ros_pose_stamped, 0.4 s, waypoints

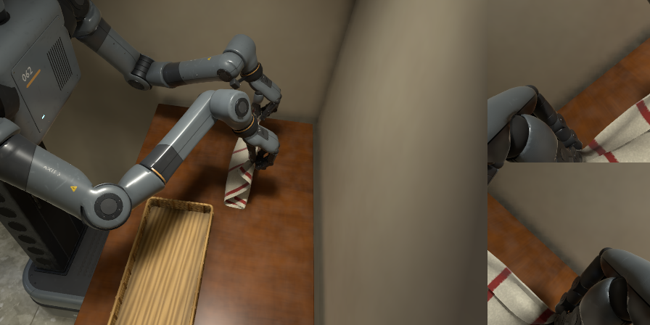R 625 37 146, -10 -1 -100, 99 12 -10, 0, tips 16 36 124, 24 49 124, 6 48 125, -13 47 121. L 620 219 139, -9 0 -100, -100 0 9, 0, tips 16 -37 125, 24 -50 125, 6 -48 125, -13 -48 121. Base. Camera 609 -643 943, -2 64 -77, 99 12 8
right_pose: {position: {x: 0.6254, y: 0.0375, z: 0.1457}, orientation: {x: -0.662, y: -0.748, z: 0.036, w: 0.034}}
right_gripper: {position: 0.0000}
right_thumb: {thumb_x: 0.0161, thumb_y: 0.0357, thumb_z: 0.1242}
right_index: {index_x: 0.0236, index_y: 0.0486, index_z: 0.1242}
right_middle: {middle_x: 0.0056, middle_y: 0.0475, middle_z: 0.1247}
right_ring: {ring_x: -0.0126, ring_y: 0.0473, ring_z: 0.1212}
left_pose: {position: {x: 0.6205, y: 0.2191, z: 0.1395}, orientation: {x: 0.707, y: -0.706, z: -0.033, w: 0.033}}
left_gripper: {position: 0.0000}
left_thumb: {thumb_x: 0.0165, thumb_y: -0.0365, thumb_z: 0.1248}
left_index: {index_x: 0.0237, index_y: -0.0497, index_z: 0.1246}
left_middle: {middle_x: 0.0056, middle_y: -0.0484, middle_z: 0.1246}
left_ring: {ring_x: -0.0126, ring_y: -0.0479, ring_z: 0.1213}
base: {forward: 0.0000, left: 0.0000, turn_left: 0.000}

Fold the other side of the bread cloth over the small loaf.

right_pose: {position: {x: 0.6329, y: 0.0381, z: 0.1268}, orientation: {x: -0.661, y: -0.748, z: 0.051, w: 0.042}}
right_gripper: {position: 0.0001}
right_thumb: {thumb_x: 0.0190, thumb_y: 0.0595, thumb_z: 0.1152}
right_index: {index_x: 0.0227, index_y: 0.0361, index_z: 0.1188}
right_middle: {middle_x: 0.0056, middle_y: 0.0418, middle_z: 0.1218}
right_ring: {ring_x: -0.0131, ring_y: 0.0479, ring_z: 0.1212}
left_pose: {position: {x: 0.6282, y: 0.2191, z: 0.1231}, orientation: {x: 0.707, y: -0.705, z: -0.043, w: 0.046}}
left_thumb: {thumb_x: 0.0195, thumb_y: -0.0635, thumb_z: 0.1140}
left_index: {index_x: 0.0228, index_y: -0.0361, index_z: 0.1184}
left_middle: {middle_x: 0.0056, middle_y: -0.0425, middle_z: 0.1215}
left_ring: {ring_x: -0.0122, ring_y: -0.0485, ring_z: 0.1212}
base: {forward: 0.0002, left: 0.0000, turn_left: -0.001}
